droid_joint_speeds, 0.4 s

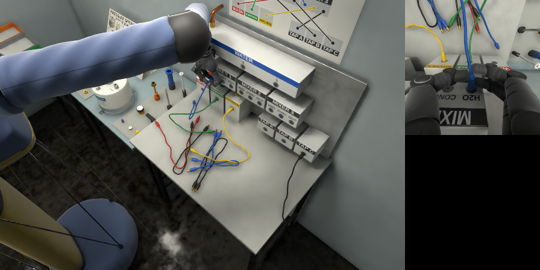R joints 94 28 -118 84 -60 1 53, 893 -178 1016, 12 1 -99, -7 100 0, 5, tips 0 -17 158, 15 6 160, -15 15 159. Torso joints 926. Base. Camera 255 -969 1961, 35 49 -80, 76 -64 -6

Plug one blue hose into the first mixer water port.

[-0.01, -0.02, 0.00, -0.06, 0.00, 0.02, -0.03, 1.00, 0.000, 0.000, 0.000, 0.000, 0.000, 0.000, 0.000, 0.000, 0.000, 0.000, 0.000, 0.000, 0.000]
